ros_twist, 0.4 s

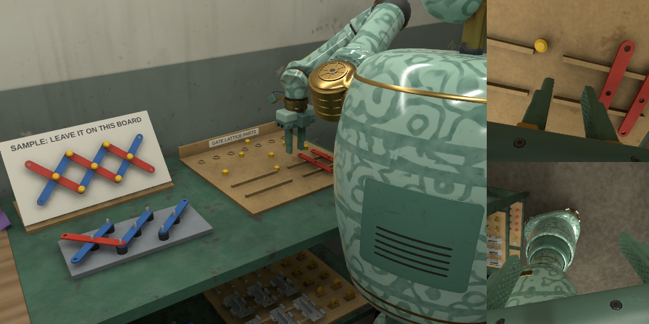R 344 -201 332, 0 0 -100, 0 -100 0, 110. L 304 463 84, 0 1 -100, 93 -36 0, 32. Base. Camera -804 -140 628, 74 53 -42, 57 -82 -3

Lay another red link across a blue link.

right_twist: {linear: {x: 0.000, y: 0.000, z: 0.000}, angular: {x: 0.00, y: 0.00, z: 0.00}}
right_gripper: {position: 0.110}
left_twist: {linear: {x: 0.133, y: -0.044, z: -0.061}, angular: {x: 0.00, y: 0.00, z: -0.01}}
left_gripper: {position: 0.032}
cmd_vel: {linear: {x: 0.000, y: 0.000}, angular: {z: 0.000}}
